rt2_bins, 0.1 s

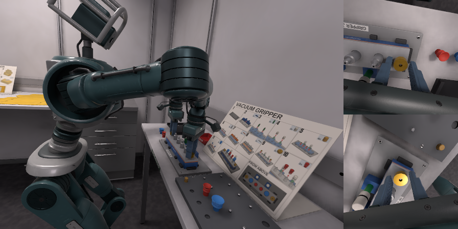R 421 -204 57, -1 0 -100, -74 -67 0, 34. L 418 26 57, 0 1 -100, 7 100 1, 34. Base. Camera 149 -727 345, 31 92 -24, 95 -29 10

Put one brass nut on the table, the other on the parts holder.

0 128 128 128 128 128 127 215 128 128 128 128 128 128 215 128 128 128
